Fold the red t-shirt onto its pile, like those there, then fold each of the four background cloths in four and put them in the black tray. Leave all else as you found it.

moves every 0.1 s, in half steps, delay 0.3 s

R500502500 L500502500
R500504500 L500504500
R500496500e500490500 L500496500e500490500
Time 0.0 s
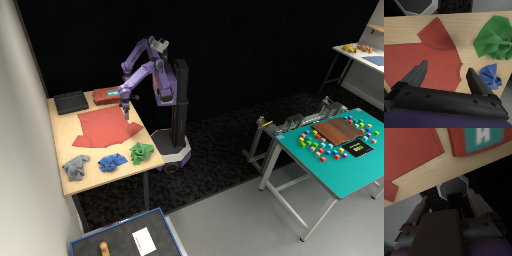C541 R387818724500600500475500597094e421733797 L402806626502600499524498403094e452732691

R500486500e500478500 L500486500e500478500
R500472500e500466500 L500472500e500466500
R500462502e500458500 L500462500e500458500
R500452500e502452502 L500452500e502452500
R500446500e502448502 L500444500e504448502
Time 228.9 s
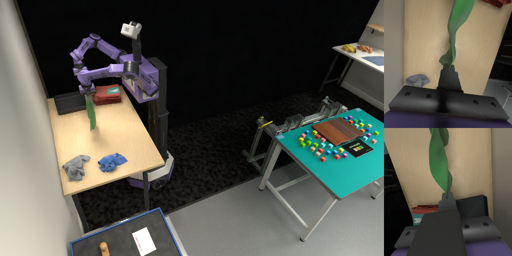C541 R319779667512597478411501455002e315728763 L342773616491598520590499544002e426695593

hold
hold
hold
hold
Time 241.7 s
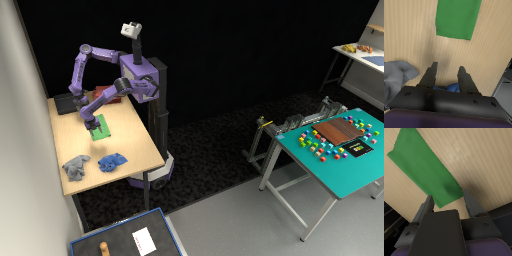C541 R318835653520598490403520510074e306738732 L359822584511598517588483544050e418714579

R531510484508538506500 L551490481490502507500
R531510484508540506500 L551492481490500505500
R533510484508540506500 L553492481490500505500e545470512
R533510484508540506500 L553492481492500504500e545470514
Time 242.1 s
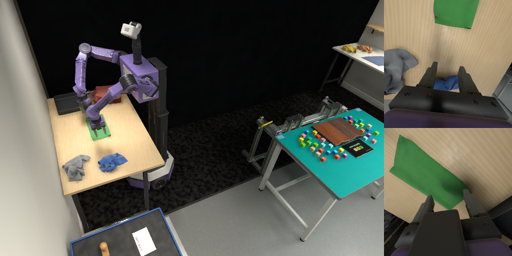C541 R323835650513599492407515533074e308734725 L368819580505599509589491545050e427708580

R533508486508538506500 L553494483494500504500
R533508486508538504500 L551496481496500502500
R533510486506538504500 L551498479
R533514486506538504500 L551500475498500500500
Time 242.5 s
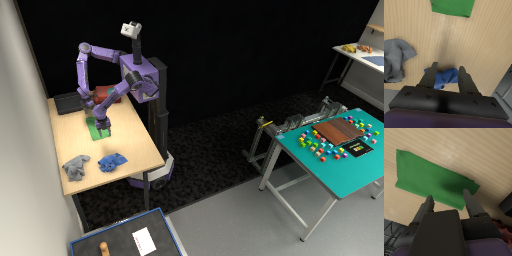C541 R328836647507600494417509555074e311729716 L377816576502600504589497545050e436703581

R535520486506538504500e526488451 L551500473
R537526486506538504500e524496451 L549498472
R533530488504536502500e524500453 L545498472
R529530489502532502500e524500457 L539500474
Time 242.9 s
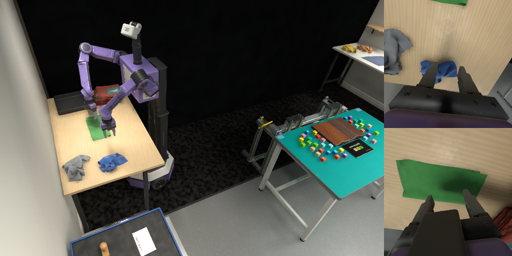C541 R334837644503600497432504573074e316725707 L386815572500600502589499545050e444701581

R522528491502526502500e520502465 L531502478
R516522493502520502500 L523504483
R510516497 L514506491
hold
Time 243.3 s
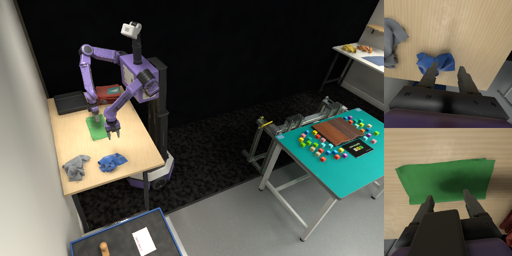C541 R339841641501600499449501586074e320725699 L394814567500600502589499545050e451701582

hold
hold
hold
hold
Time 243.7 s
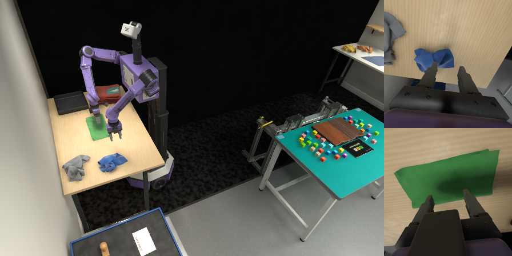C541 R340843640500600500455500589074e321725697 L396814566501600502589499545050e453701582

R500514498
R498524498
R496538498
R496548500
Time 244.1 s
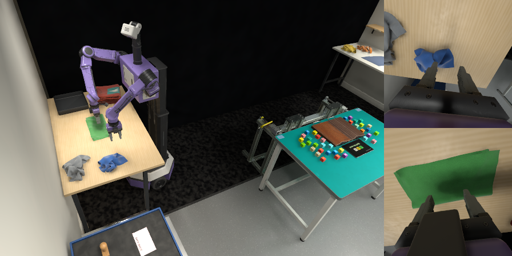C541 R340843640500600500455500589074e321726697 L396813566501600502589498545050e453701582

R498554500
R498554498
R500554500e499536486
R498550500
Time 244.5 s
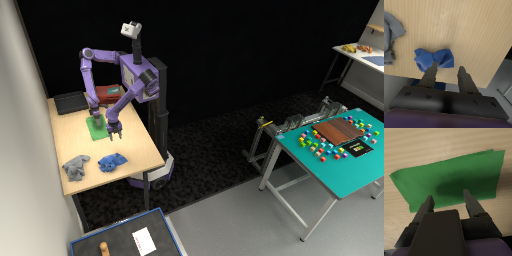C541 R340850640500600500455500589074e321730694 L396813566501600502589498545050e453701582

R500546502
R500536500
R502524500
R502514500
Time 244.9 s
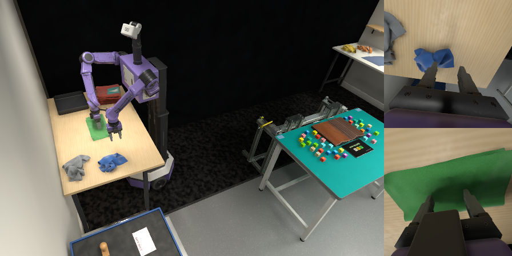C541 R340858640500600500455500589074e321736692 L396813566501600502589499545050e453701582

hold
hold
R500510500500500500497
hold
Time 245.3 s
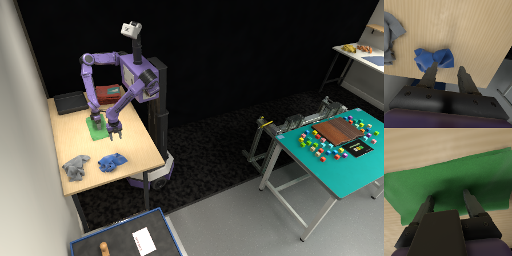C541 R340860640500600500455500589074e322737691 L396813566501600502589499545050e453701582

R500510500500500500497
hold
R500510500500500500497
hold
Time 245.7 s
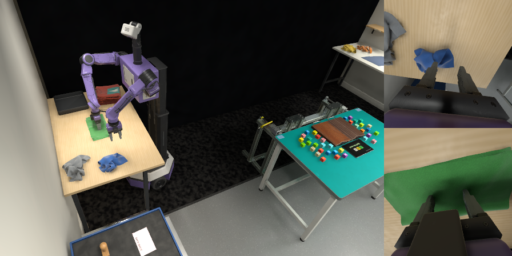C541 R340860640500600500455500589069e322737691 L396813566501600502589499545050e453701582

R500510502500500500497
hold
R500510502500500500497
hold
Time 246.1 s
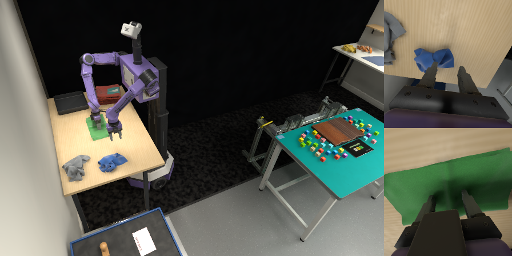C541 R340860640500600499455500589063e322737691 L396813566501600502589499545050e453701582

R500512500500500500497
hold
R500510500500500498497
hold
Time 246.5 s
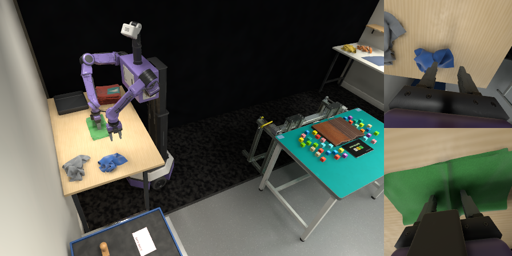C541 R340860640500600499455500589058e322737691 L396813566501600502589499545050e453701582

R500510500500500500497
hold
R500512500500500500497
hold
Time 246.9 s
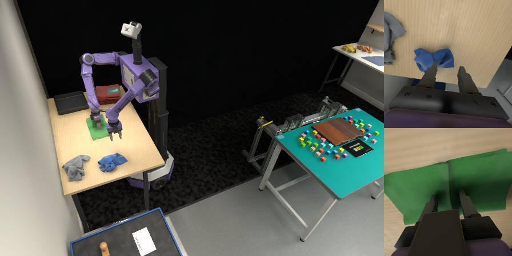C541 R340860640500600499455501589053e321737691 L396813566501600502589499545050e453701582

R500510500500500500497
hold
R500510500500500500497
hold
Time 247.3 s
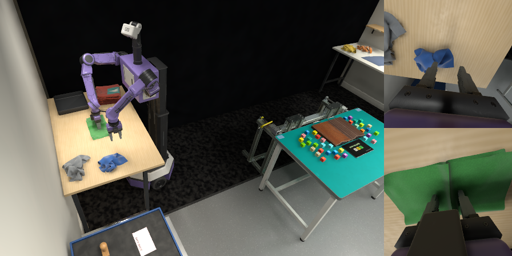C541 R340860640500600499455501589047e322737691 L396813566501600502589499545050e453701582

R500510502500500500497
hold
R500512502500500500497
hold
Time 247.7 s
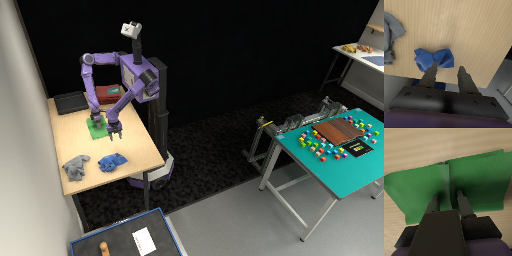C541 R340860640500600499455501589042e322737691 L396813566501600502589499545050e453701582

R500510500502500498497
hold
R500512500500500500497
hold
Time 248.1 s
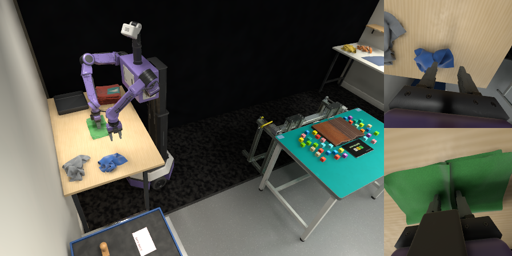C541 R340860640500600500455500589037e322737691 L396813566501600502589499545050e453701582

R500510502500500500497
hold
R500512500500500500497
hold
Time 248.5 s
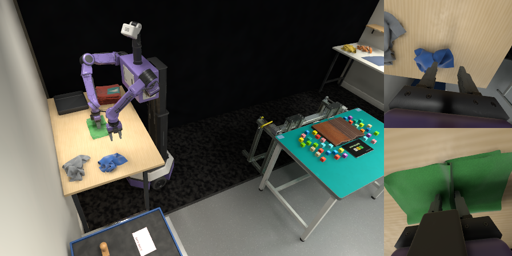C541 R340860640500600499455500589032e322737691 L396813566501600502589499545050e453701582

R500510500500500500497
hold
R500512500500500500497
hold
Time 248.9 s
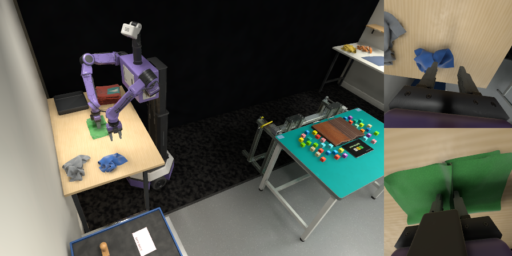C541 R340860640500600499455501589027e322737691 L396813566501600502589499545050e453701582

R500510502500500500497
hold
R500512500502500500497
hold
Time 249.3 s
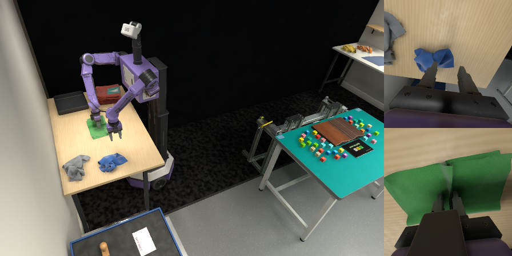C541 R340860640500600499455501589022e322737691 L396813566501600502589499545050e453701582

R500510500500500500497
hold
R500512500500500498497
hold
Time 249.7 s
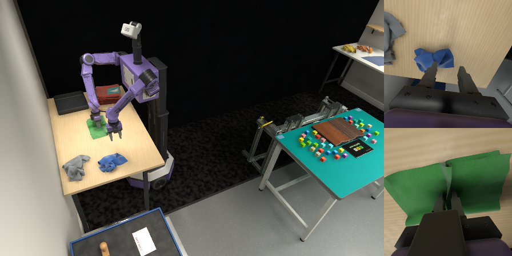C541 R340860640500600500455500589017e322737691 L396813566501600502589499545050e453701582

R500510500500500500497
hold
R500512500500500500497
hold
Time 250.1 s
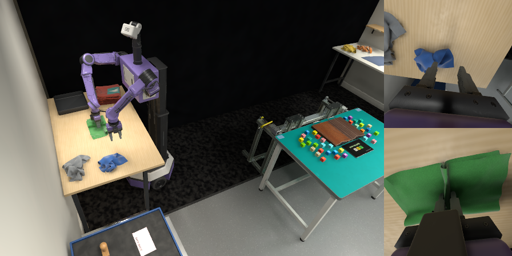C541 R340860640500600500455500589013e322737691 L396813566501600502589499545050e453701582

hold
R502510498500500500497
hold
hold
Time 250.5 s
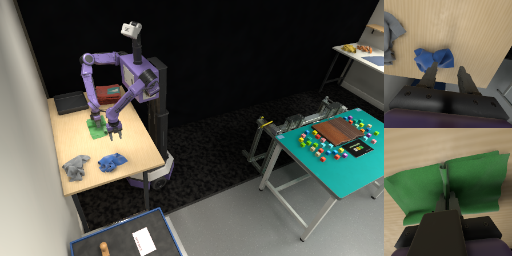C541 R340860640500600500455500589011e322737691 L396813566501600502589499545050e453701582

hold
hold
R500512500
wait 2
R500500500e494500508
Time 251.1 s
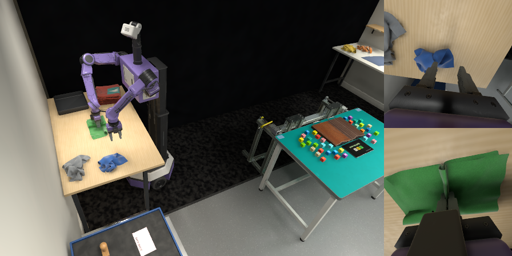C541 R340860640500600500455500589008e322737691 L396813566501600502589499545050e453701582

R500490500
R502472500500500500495
R502458500
R502446500
R500440500
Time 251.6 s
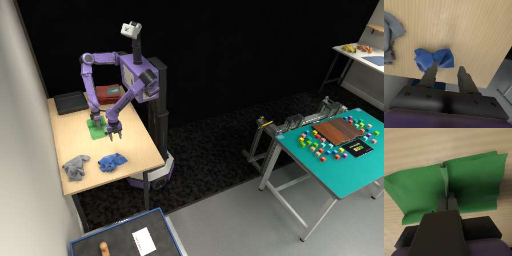C541 R340857640500600500455500589007e321735692 L396814566501600502589498545050e453701582

R496438502e494458532
R494438504e492462536
R490438505
R486438507
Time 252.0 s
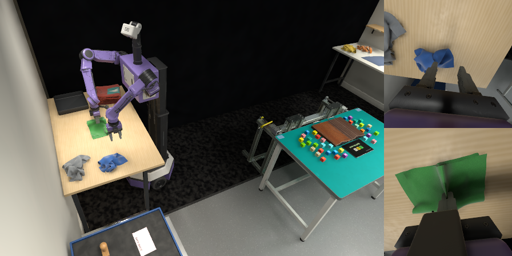C541 R340846640500600499455500589003e321727696 L396813566501600502589498545050e453701582

R481438511
R479438513
R477444513e492472546
R477452511
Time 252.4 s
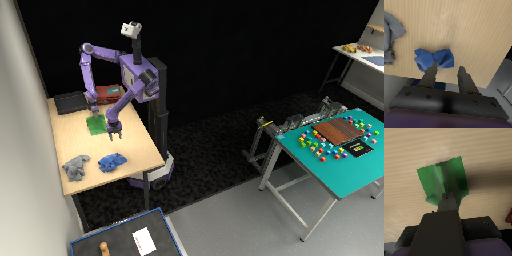C541 R337834641500600499455501589003e321720703 L396813566501600502589498545050e453701582

R481464511
R484474509
R492486506
hold
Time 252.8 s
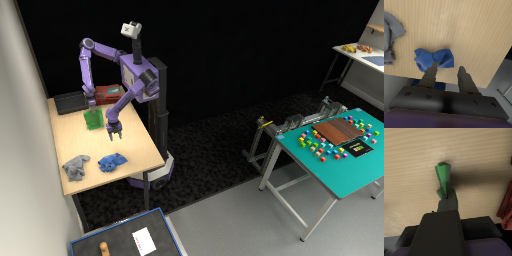C541 R334824644500600499455500589003e320715710 L396813566501600502589498545050e453701582

hold
hold
hold
hold
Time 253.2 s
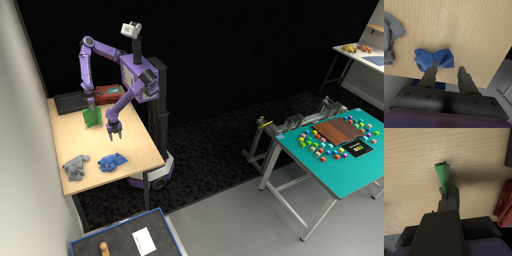C541 R333822644500600500455500589003e320714712 L396813566501600502589498545050e453701582

hold
hold
hold
hold
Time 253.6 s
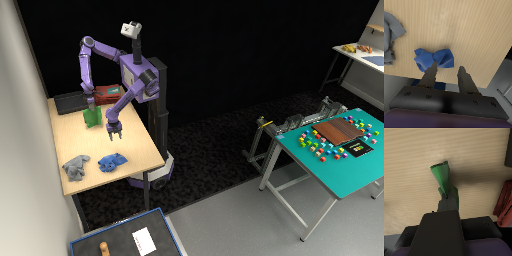C541 R333822644500600500455500589003e320714712 L396813566501600502589498545050e453701582

R488500509502500500500
R473492519
R454480532504500502500
R440472541508500504500e492490548
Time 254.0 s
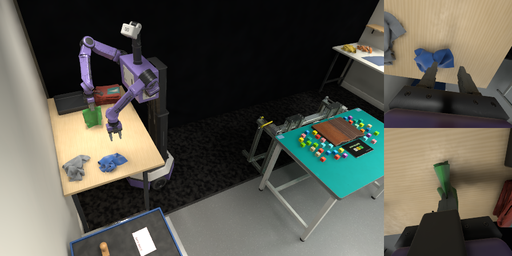C541 R332821645500600500455500589003e320714712 L396813566501600502589498545050e453701582

R427466552510500504500e493488556
R419466560512500507500e493488560
R415468566514502507500e497488560
R412474570514502507500e497492554
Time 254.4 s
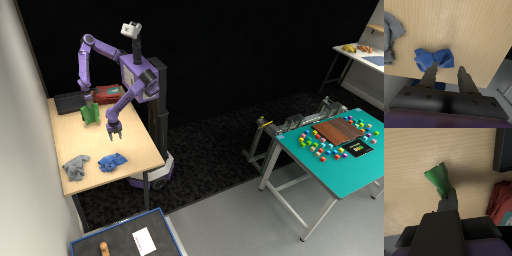C541 R323816651498600503455496589003e318712721 L396813566501600502589498545050e453701582

R412482574516500507500e498496550
R410490578516500509500e498500546
R412498580516500509500e496504542
R412504582516500509500e496504538
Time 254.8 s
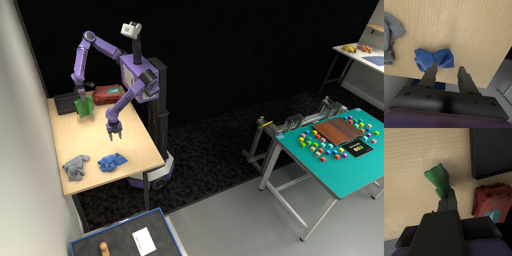C541 R307810664495599511455488589003e318711731 L396813566501600502589498545050e453701582

R412506582517500511500e496506534
R414508584517500511500
R416508582519500511500
R418506582519500511500e497508520
